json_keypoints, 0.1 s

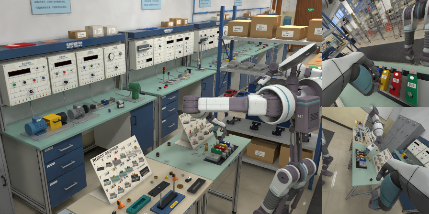R 598 -401 383, 0 0 -100, 17 99 0, 22, tips 24 29 133, 25 88 135, 9 54 92. L 535 118 125, -2 -2 -100, 36 93 -2, 17, tips 22 -38 153, 34 -77 154, 9 -76 154. Base. Camera -1105 1653 1169, 81 -49 -34, -52 -86 0
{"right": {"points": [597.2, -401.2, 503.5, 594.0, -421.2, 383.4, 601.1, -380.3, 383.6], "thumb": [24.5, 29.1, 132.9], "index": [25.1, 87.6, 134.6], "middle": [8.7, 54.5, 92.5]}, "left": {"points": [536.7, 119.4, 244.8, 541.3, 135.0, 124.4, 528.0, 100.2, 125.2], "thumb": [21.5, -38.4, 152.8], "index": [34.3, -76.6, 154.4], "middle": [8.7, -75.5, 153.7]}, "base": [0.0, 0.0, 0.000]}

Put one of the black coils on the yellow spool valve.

{"right": {"points": [597.3, -401.3, 503.7, 594.0, -421.5, 383.6, 601.2, -380.2, 383.8], "thumb": [24.5, 29.0, 132.8], "index": [25.0, 87.6, 134.5], "middle": [8.7, 53.8, 92.2]}, "left": {"points": [536.6, 119.4, 239.7, 538.6, 127.8, 119.5, 530.7, 107.2, 120.0], "thumb": [22.6, -49.0, 149.8], "index": [32.9, -69.7, 152.4], "middle": [8.7, -71.4, 151.9]}, "base": [0.1, -0.1, 0.000]}
